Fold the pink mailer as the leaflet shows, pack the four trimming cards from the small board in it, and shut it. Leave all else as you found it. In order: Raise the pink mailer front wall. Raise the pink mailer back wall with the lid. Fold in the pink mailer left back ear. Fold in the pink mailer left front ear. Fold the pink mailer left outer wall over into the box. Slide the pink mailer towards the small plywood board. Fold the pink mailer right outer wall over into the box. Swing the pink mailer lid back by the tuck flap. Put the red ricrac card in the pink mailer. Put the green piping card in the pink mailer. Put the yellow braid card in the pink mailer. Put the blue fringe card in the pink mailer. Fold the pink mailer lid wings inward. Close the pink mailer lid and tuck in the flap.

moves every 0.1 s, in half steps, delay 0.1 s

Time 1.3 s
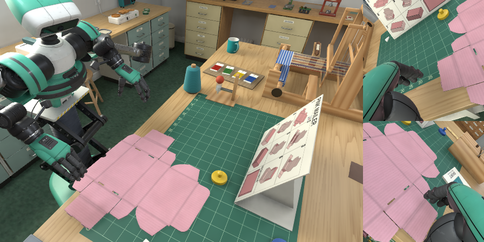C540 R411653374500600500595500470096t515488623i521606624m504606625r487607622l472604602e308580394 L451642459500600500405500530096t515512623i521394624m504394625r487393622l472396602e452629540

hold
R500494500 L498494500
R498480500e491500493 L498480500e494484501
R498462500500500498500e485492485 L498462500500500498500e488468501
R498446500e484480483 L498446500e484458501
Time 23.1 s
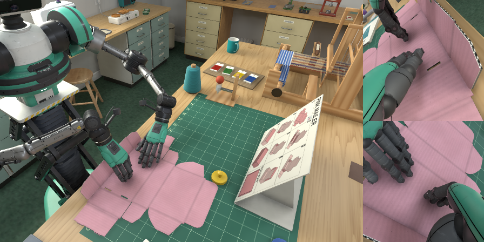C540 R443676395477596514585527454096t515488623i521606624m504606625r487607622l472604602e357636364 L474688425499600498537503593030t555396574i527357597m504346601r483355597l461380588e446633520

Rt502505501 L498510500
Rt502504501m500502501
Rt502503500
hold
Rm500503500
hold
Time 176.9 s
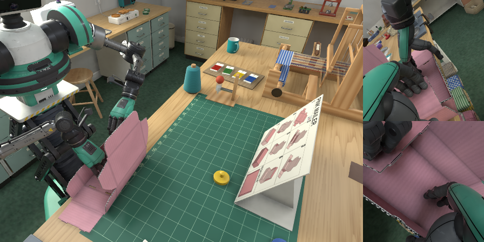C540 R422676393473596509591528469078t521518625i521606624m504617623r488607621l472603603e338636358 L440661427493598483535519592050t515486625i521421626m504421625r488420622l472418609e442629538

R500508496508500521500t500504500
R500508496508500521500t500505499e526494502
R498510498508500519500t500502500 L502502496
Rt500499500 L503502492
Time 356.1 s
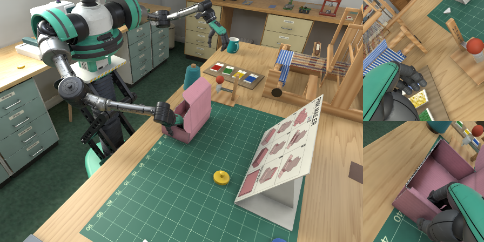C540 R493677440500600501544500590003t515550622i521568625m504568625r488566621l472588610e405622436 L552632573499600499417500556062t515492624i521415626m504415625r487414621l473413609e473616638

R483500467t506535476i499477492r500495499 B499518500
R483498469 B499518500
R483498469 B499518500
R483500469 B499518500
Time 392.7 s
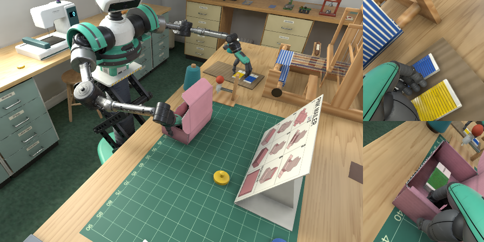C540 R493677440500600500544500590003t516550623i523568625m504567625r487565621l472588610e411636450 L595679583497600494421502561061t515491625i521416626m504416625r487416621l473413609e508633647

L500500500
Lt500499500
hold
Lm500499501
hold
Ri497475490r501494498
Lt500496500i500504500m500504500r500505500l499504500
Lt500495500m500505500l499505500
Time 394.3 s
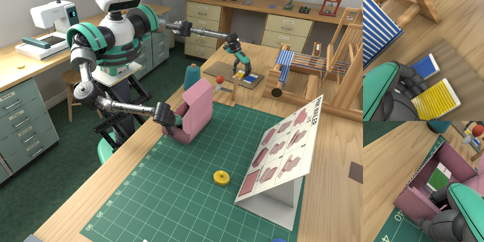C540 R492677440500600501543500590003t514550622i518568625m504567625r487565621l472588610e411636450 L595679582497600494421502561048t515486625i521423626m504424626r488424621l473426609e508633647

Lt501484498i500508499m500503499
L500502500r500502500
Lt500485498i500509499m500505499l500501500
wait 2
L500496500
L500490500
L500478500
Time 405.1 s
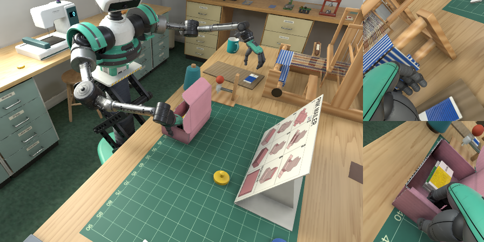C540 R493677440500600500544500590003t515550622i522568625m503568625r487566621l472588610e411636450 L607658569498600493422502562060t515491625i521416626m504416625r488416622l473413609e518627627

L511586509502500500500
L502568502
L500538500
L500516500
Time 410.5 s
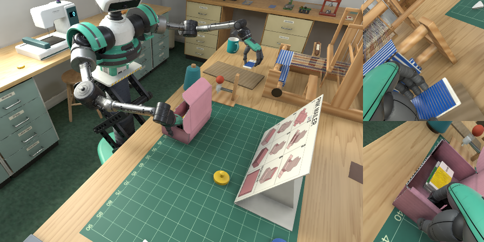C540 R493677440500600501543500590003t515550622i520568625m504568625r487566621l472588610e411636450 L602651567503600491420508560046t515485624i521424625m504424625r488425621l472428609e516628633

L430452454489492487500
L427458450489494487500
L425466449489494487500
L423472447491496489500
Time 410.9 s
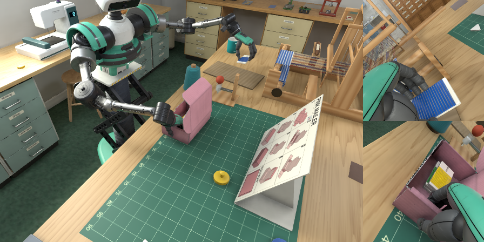C540 R493677440500600501544500590003t515550622i520568625m504568625r487566621l472588610e411635451 L589640558514598484419520554045t515485624i521424625m504424626r488425621l472428609e513627641

L421484447495498494500
L419492445498500498500
L419498445
L419498445e510504479
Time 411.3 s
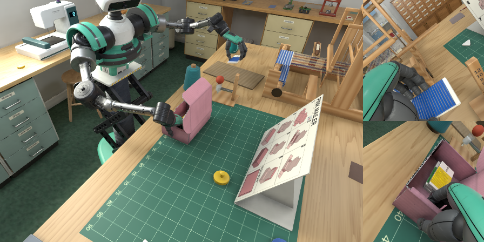C540 R493677440500600500543500590003t515550622i520568625m504568625r487566621l472588610e411635451 L573636547520596480419527551045t515485624i521424625m504424626r488425621l472428609e512628642

L421498447
L421498447
L421498445
L420498443
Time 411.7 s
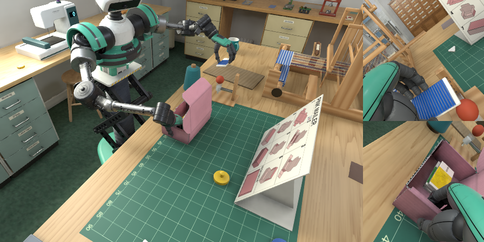C540 R493677440500600500543500590003t515550622i520568625m504568625r487566621l472588610e411636450 L557636536520596480419528551045t515485624i521424625m504424626r488425621l472428609e514630637

L422498443
L422502443
L423504445502500502500e512504435
L423510445502500504500m501505499r500501500
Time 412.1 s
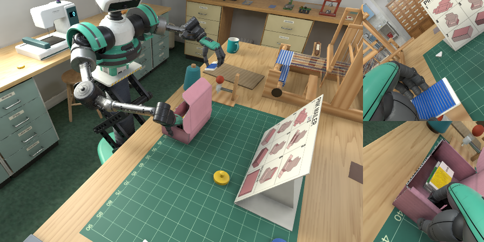C540 R493677440500600500543500590003t515550622i520568625m504568625r487566621l472588610e411636450 L541636525520596480419528551045t515484624i521424625m504424626r488425621l472428609e517632625

L424516443503500506500
L426524441505500508500
L432528438505500508500
L440528433505502508500
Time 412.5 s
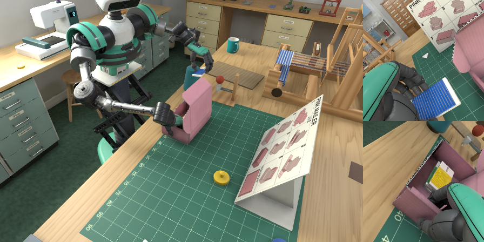C540 R493677440500600500544500590003t515550622i520568625m504568625r487566621l472588610e411635451 L525639514517597482418524552045t515485624i521424626m504424626r488425621l472428609e518634610

L449526426505500508500e490500417
L456526420505500508500
L462530417505500508500
L464532415505500510500
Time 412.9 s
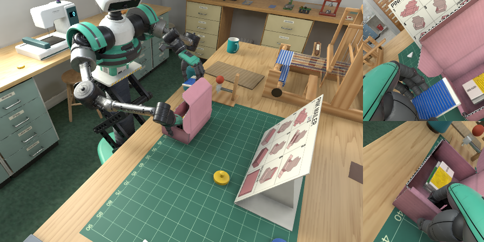C540 R493677440500600500543500590003t515550622i520568625m504568625r487566621l472588610e411636451 L514645499511598486417517552045t515484624i521424626m505424626r488425621l472428609e516635593

L468536417505500510500
L474540416505500512500
L492546416507502513500
L509548421507502513500
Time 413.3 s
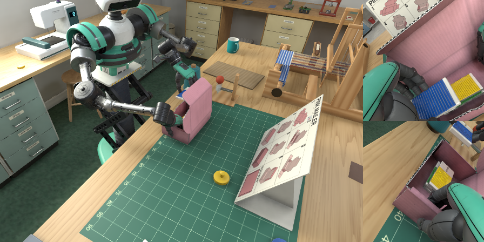C540 R493677440500600500543500590003t515550622i520568625m504568625r487566621l472588610e411636451 L507652482504599490416509553045t515484624i521425626m505424626r488425621l472428609e509636577

L524560436505500508500e474498460
L528570455500500504500
L524566478
L513552493
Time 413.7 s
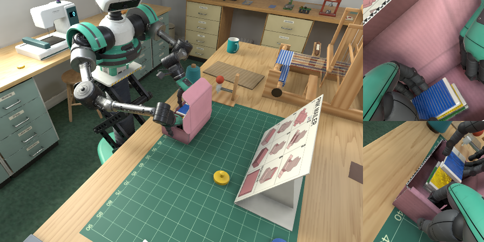C540 R493677440500600500543500590003t515550622i520568625m504568625r487566621l472588610e411636450 L510664469498600495416501554045t515484624i521425626m505424626r488425621l472428609e503635568

L506530499
hold
hold
hold
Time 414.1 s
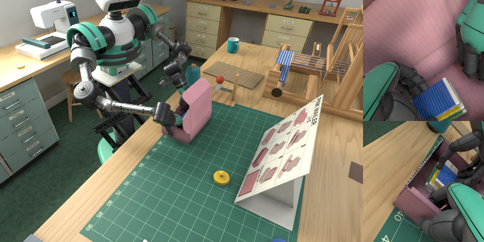C540 R493677440500600500544500590003t515550622i520568625m504568625r487566621l472588610e411636450 L512671468498600494416501554045t514484624i521425626m505424626r488425621l472428609e502638568

hold
L498504502
L496508502500502500500t502485498i499508499m499505498r501502500
L496510502
L496506502
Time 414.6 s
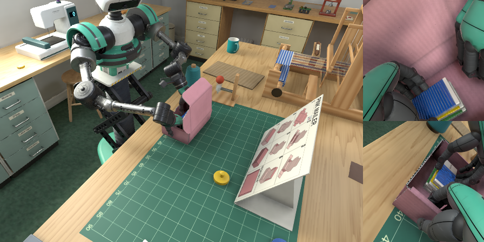C540 R493677440500600501544500590003t515550622i520568625m504568625r487566621l472588610e411636450 L511672468498600494416501554045t515484624i521424626m504424625r488425621l472428609e503639569

L498504500
Rt504533478r501493497 L498504500
L500506500
L500500500
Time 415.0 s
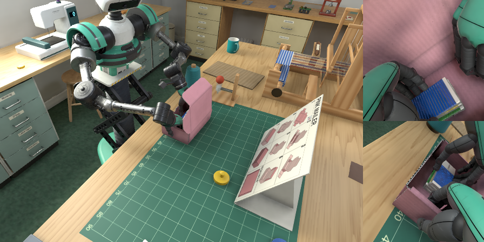C540 R493677440500600500544500590003t515550622i520568625m504568625r487566621l472588610e411636450 L511673468498600494416501554045t516485624i521424626m503425625r488425622l472428609e502640569

L500498500t499485498
hold
hold
hold
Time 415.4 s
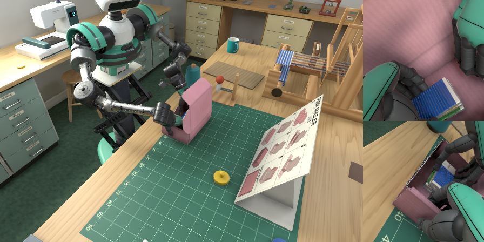C540 R493677440500600501543500590003t515550622i520568625m504568625r487566621l472588610e411636451 L511673468498600494416501554045t515485624i521424626m503425625r489425622l472428609e502640569

hold
Lt500486498m501504499
Lt500493499i500504499m500502499r500501500
L498496502t500501500i500499500m499500500r500499500
L498482502m500499500l500499500
L498466504t500501500i500498500m500498500r500498500l500498500
L493448511500504498500t500502500i500498500m500497500r500497500l500497500
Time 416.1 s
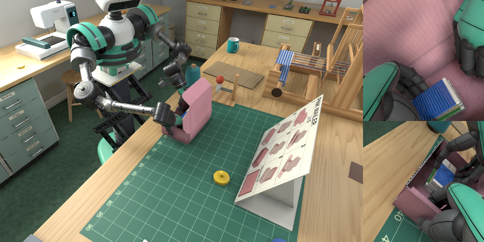C540 R493677440500600501543500590003t515550622i520568625m504568625r487566621l472588610e411636450 L511671468498600494416501554048t515487624i521423626m503424625r488424622l472428609e503639569

L488438519502512498500t500503500i500497500m500497500r500496500l500496500
L484446528502524498500t500504500i500494500m500495500r500493500l500490500
L487462531502534500500t500502500i500495500l501491500
L493480533502538500500r499496500
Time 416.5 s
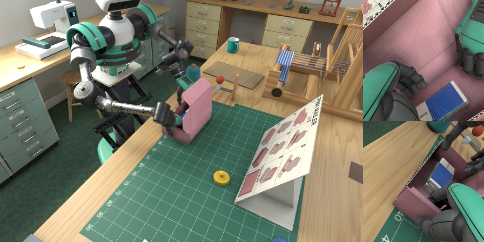C540 R492677440500600501543500590003t515550622i520568625m504568625r487566621l472588610e411636451 L508661472499600495423502564056t515490624i521418626m503419625r488418622l472419610e505636571

L499488528502538500500m501498501l500496500
L502492526502536498500
L502494524502536498500e519496536
L502496522502538498500
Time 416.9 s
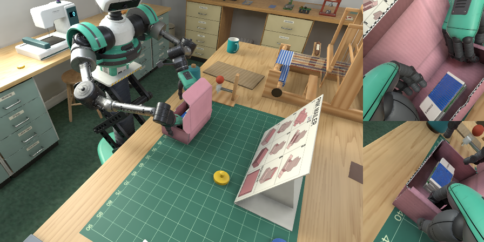C540 R493677440500600501544500590003t515550622i520568625m504568625r487566621l472588610e411636450 L508658478499600496442502581059t515490624i521417626m504416626r488416622l472414610e510637579

L504496522502538500500
L504496520504538500500
Rr500494498 L504496520504536498500
L504498518502536498500
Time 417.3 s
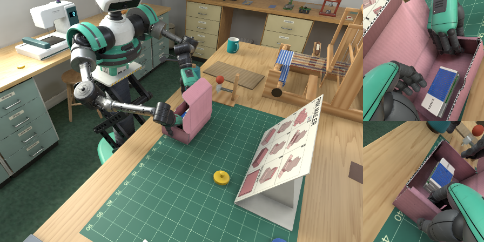C540 R493677440500600501544500590003t515550622i520568625m504568625r487566621l472588610e411636450 L509658482499600499466501594059t515490624i521417626m504416626r487416622l472414610e513637585

L504498518502536500500
L506498518502538500500
L504500518500538500500
L506500518500536500500
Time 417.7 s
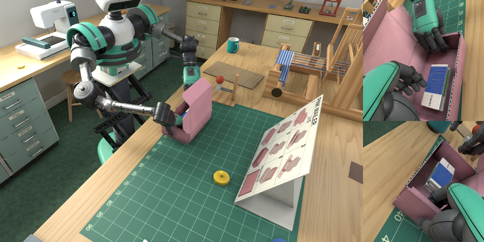C540 R493677440500600501544500590003t515550622i520568625m504568625r487566621l472588610e411636450 L510657486500600500491500600059t515490624i521417626m504416626r487416622l472414610e514637589

L507502515500536500500
L509504513500538500500
L513506513500538500500
L515506513500536500500
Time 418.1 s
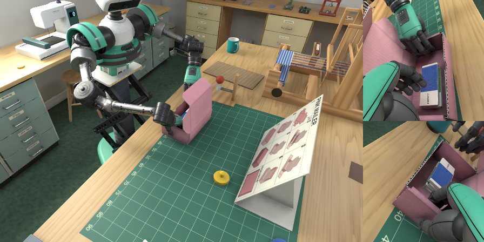C540 R493677440500600501544500590003t515550622i520568625m504568625r487566621l472588610e411636450 L511658489500600500517500599059t515490624i521417626m504416626r487416622l472414610e515637591

L517508512500536500500
L517510512500538500500
L517512510500536500500
L515510507500530500500
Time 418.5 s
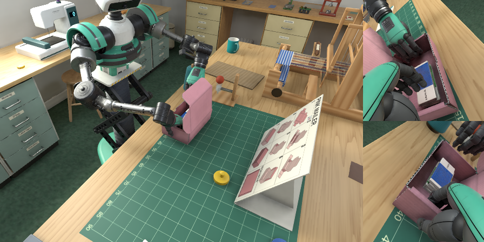C540 R493677440500600501544500590003t515550622i520568625m504568625r487566621l472588610e411636450 L515660491500600500542500591059t515490624i521417626m504416626r487416622l472414610e515637591

L511506505500522500500
L506502503500512500500
hold
hold
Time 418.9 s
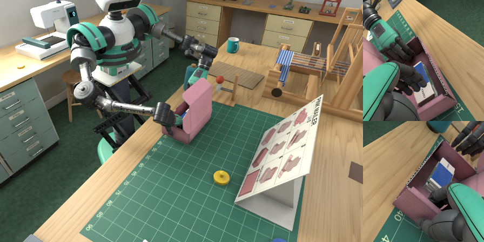C540 R493677440500600501544500590003t515550622i520568625m504568625r487566621l472588610e411636450 L517661492500600500554500584059t515490624i521417626m504416626r487416622l472414610e514637589

hold
L500506498t500494500i500505500m500506500r500506500l500504500
L500514498t500488500i500511500m500512500r500511500l500510500
L498524496t500488500i500512500m500513500r500512500l500510500
L498530496t500490500i500507500m500506500r500505500l500510499
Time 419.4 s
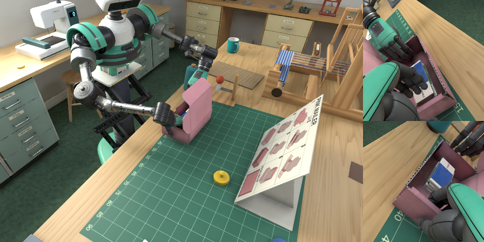C540 R493677440500600501544500590003t515550622i520568625m504568625r487566621l472588610e411636450 L517663492500600500553500585043t515482625i521424626m504425626r487424622l473421610e514637588

L498534496t500497500i500506500m500505500r500505500l500503500e498506502
L500532498t500497500l500504500
L502524500t500498499m500503499
L500520500t500492498i500505499m500503499
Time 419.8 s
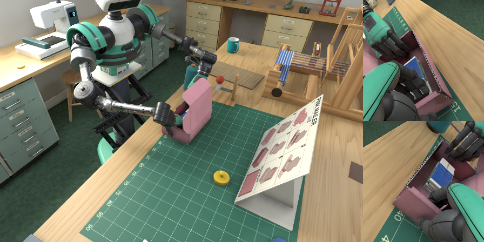C540 R493677440500600501544500590003t515550622i520568625m504568625r487566621l472588610e411635451 L517670491500600500553500585030t515476625i521432626m504431626r487430622l473428609e513639589

L500510500t500499500i501500500m500500499
Lm500499500
Li500498500
hold
hold
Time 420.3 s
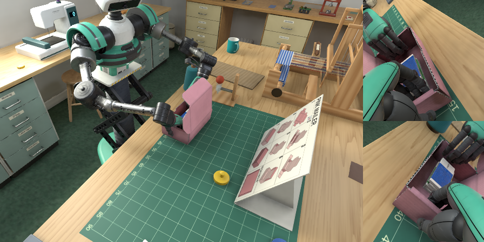C540 R493677440500600501544500590003t515550622i520568625m504568625r487566621l472588610e411636451 L517672491500600500553500585027t515474624i521432625m504432625r487431622l473429609e513640589

Lt500495500i500504500m500504500r500505500l500505500
hold
Li500504500m500504500r500505500l500505500
Lt500496500i500505500m500504500r500505500l500506500
Lm500504500r500505500l500506500
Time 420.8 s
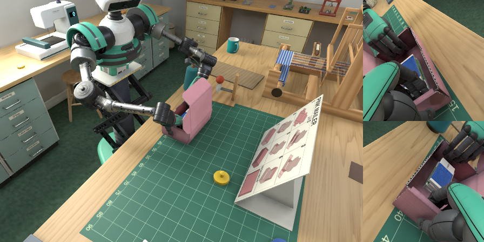C540 R493677440500600501544500590003t515550622i520568625m504568625r487566621l472588610e411636451 L517672491500600500553500585018t515469624i521436625m504436625r487436622l473434610e513640589

Lt500496500i500505500m500504500r500506500l500506500
Lt500496500i500505500m500505500r500506500l500506500
Lt500496500i500501500m500504500r500501500l500506500
Lt500496500i500499500m500505500l500506500
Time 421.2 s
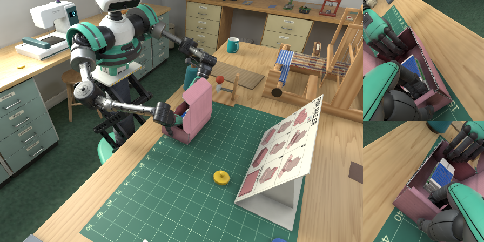C540 R493677440500600501543500590003t515550622i520569625m504568625r487566621l472588610e411636451 L517672491500600499553500585009t515465624i521441626m504441625r487442622l472442610e513640589

Lt500495499i500504499m500501500r500503499l500502499
Lt501482493i499511496m500504497l501502499
Lt503471485i499517493m500508495r501505498l501502499
Lt504468483i499518492m500509495r501505498l501503499
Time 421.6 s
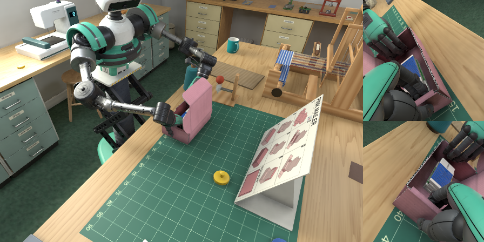C540 R493677440500600501544500590003t515550622i520569625m504568625r487566621l472588610e411636451 L517672491500600500554500584005t515463624i521443625m504442625r487443622l472443610e513640589

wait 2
R498498500t501518491i501488497m500496499r500497499
R498494500t500499500i500499500m500499500r500499500
R496484502i500501500m500501500r500501500l500501500
R493470507t500499500i499501500m500502500r500502500l500502499
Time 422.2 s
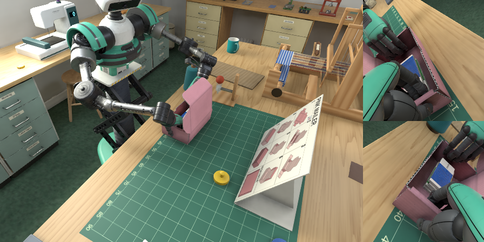C540 R493677440500600501544500590006t515548623i520570625m503568625r487566621l472588610e411635450 L517672491500600500554500584004t515462623i521443625m503443624r488443622l472444610e513640589

R487452511t500499500i500502500m500502500r500502500l500503499
R483436514t500498500i500502500m500503500r500503500
R479428510504504500500t500484501i500509500m500508500r500508500l500508497
R476428502508510501500t500472501i501513500m500513500r500512500l499511495
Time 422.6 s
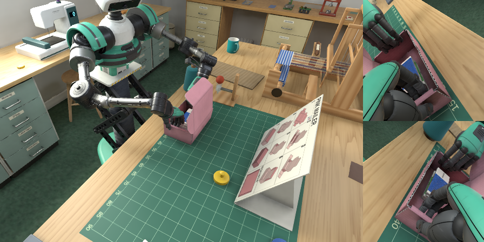C540 R490667442500600500544500590011t514546623i520572625m503571625r487570621l472591609e408634449 L517672491500600500554500584004t516462623i521443625m503443624r488444621l472445609e513640589

R475442492514520503500t500474501i501511500r501512500l500511495
R476456482518528502500i501505500m501505500r501506500l500506497
R480470478520532504500i500499500m501499500r501500500
R484474475520532504500t501497500i500497500m500497500r500497500l500499500
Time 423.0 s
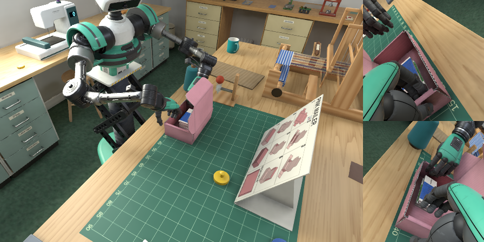C540 R485656441500599510557492582050t514518624i521584625m504583625r488582621l472601604e403631447 L517672491500600500553500585004t516461623i521443625m503443624r488444621l473445609e513640589

R486476477520532504500i500496500m500496500r500496500l500498501
R486478477520532502500i500496500m500496500l500497502
R488478477522532502500i500496500
R490476477522532502500l501496502e473492494
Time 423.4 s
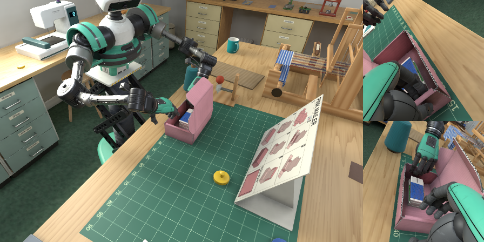C540 R482651437501597525574482565047t515517624i521580625m504578625r488578621l472599605e398631446 L517672491500600500553500585004t516461623i521443625m503443624r488444621l473445609e513640589

R492474475520532502500l501496502 Lt502470485i499519492m501508497
R496472474520532504500l500497501
R500472474520532504500l500497501
R504472474520532502500l500497501
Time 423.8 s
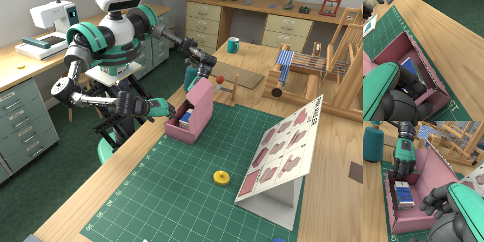C540 R481645432506592538587476544046t515516624i521578625m504578625r488578621l472594607e393630445 L517672491500600500553500585004t516461623i519443625m504443625r488444621l472445609e513640589

R506474473520532502500l500496501
R508474475520532502500l500496501
R512476475520534504500l500496501
R514478475520534504500l500496501
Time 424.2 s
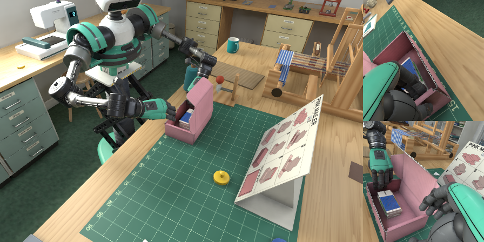C540 R483640427515586549594473520046t515516624i521578625m504578625r488578621l472589609e391629445 L517672491500600500553500584004t516461623i519443625m504443625r488444621l472445609e513640589

R516480476520532502500l500496500
R516482480520532502500l500495500
R517486484520532502500l500496500
R519490486520532502500l500496500
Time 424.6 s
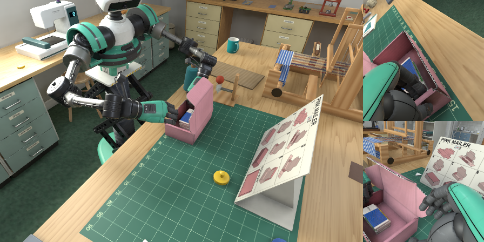C540 R486636423525579556596474494046t515516624i521578625m504577625r488578621l472583609e389629445 L517672491500600500553500584004t516461623i519443625m504443625r488444621l472446609e513640589

R521494490520532502500
R524496494520534502500
R526498498520534502500
R530498501522532502500e482496500
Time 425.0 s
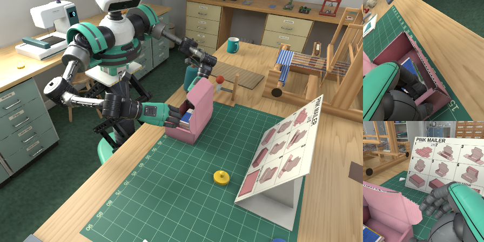C540 R491635421537571560592478468046t515516624i521578625m504577625r488578621l472580609e386629445 L517672491500600500553500585004t516461623i519443625m504443625r488444621l473446609e513640589

R532498503522532502500
R534498503520532502500
R530500503516526503500 Lt501470485i501520491l499501500
R522498504512520501500
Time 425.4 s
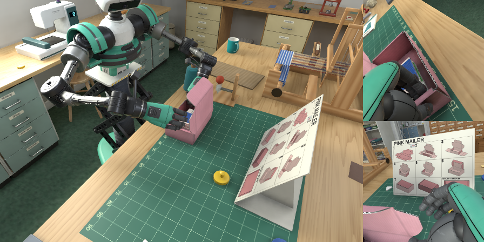C540 R499634421549562561583486446046t515516624i521578625m504577625r488578621l472580609e383629445 L517672491500600500553500584004t516461623i519443625m504443625r488444621l472446609e513640589

hold
Li497518492l500501500
R500500500
hold
hold
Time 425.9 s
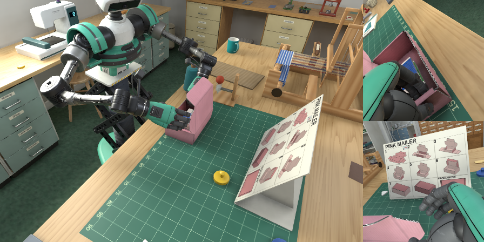C540 R501634421553560560580489441046t515516624i521578625m504577625r488578621l472580609e383629445 L517672491500600500553500585004t516462623i522443625m504444625r488445621l472446609e513640589

Li498519491l502501500
Rt500502500i500497500m500497500r500498500l500497500
R506500499500498502500t500505500i500495500m500495500r500496500l500495500
R516504501500494502500i500495500r500496500 Li504521491r500502499l500501499
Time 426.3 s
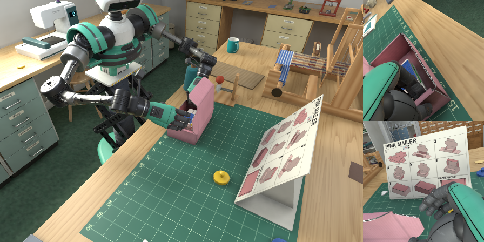C540 R501634421553560560580489441044t515517624i521576625m504576625r488577621l472578609e383629445 L517672491500600500553500585003t514461623i516443625m504444625r488445621l473447609e513640589

R528510503500488500500t500510498i500495499m500497499
R537514507500486500500t500501500i500499500m500499500
R537516511500488500500t500508498i500495499m500497499
R532520517500492500500t499497501i500501501m500500501
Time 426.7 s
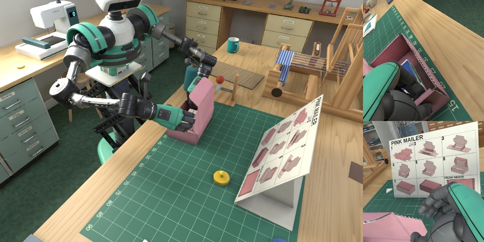C540 R507636422548560564584489447033t515524624i521571625m504572625r488573621l472575609e391631446 L517672491500600500553500585003t514461623i516443625m504444625r488445621l473447609e513640589

R524522522502496498500
R520522522t500495501
R514518521504500498500i500501500 Lt502471486i504522490r500501500
R510514517
